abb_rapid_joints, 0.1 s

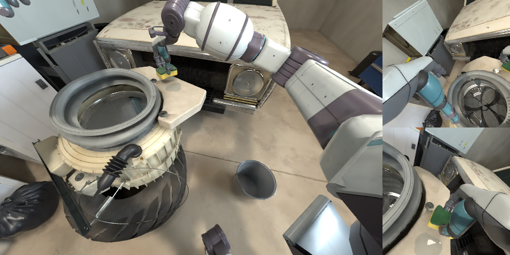R joints 109 51 -61 100 58 -77 38, 855 -256 904, 1 0 -100, 99 10 0, 43, tips 21 22 153, 30 85 155, 6 86 155. L joints 124 28 -46 101 58 -115 52, 766 90 1177, 0 0 -100, -100 0 0, 119, tips 21 13 152, 30 -130 154, 6 -130 154. Torso joints 279. Head -32 52. Camera 242 -40 1221, 53 -32 -78, -52 -85 0
T_ROB_R: MoveAbsJ [108.6,50.9,-60.9,99.9,58.3,-77.2,38.2], vmax, fine, tool0;
T_ROB_R: g_MoveTo 43.4;
T_ROB_R: Set_thumb [21.3,21.9,153.4];
T_ROB_R: Set_index [29.7,85.5,154.9];
T_ROB_R: Set_middle [5.9,85.9,154.6];
T_ROB_L: MoveAbsJ [124.5,28.1,-46.2,100.8,58.0,-115.2,52.1], vmax, fine, tool0;
T_ROB_L: g_MoveTo 119.0;
T_ROB_L: Set_thumb [21.4,13.5,151.9];
T_ROB_L: Set_index [29.9,-129.6,153.6];
T_ROB_L: Set_middle [5.8,-130.1,154.5];
Set_torso [278.6];
Set_head [-31.5,51.6];

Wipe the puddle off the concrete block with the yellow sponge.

T_ROB_R: MoveAbsJ [107.2,52.4,-60.7,102.5,58.1,-77.3,39.4], vmax, fine, tool0;
T_ROB_R: g_MoveTo 28.3;
T_ROB_R: Set_thumb [21.7,26.8,152.8];
T_ROB_R: Set_index [29.7,83.3,155.0];
T_ROB_R: Set_middle [6.0,83.5,153.5];
Set_head [-31.4,51.5];
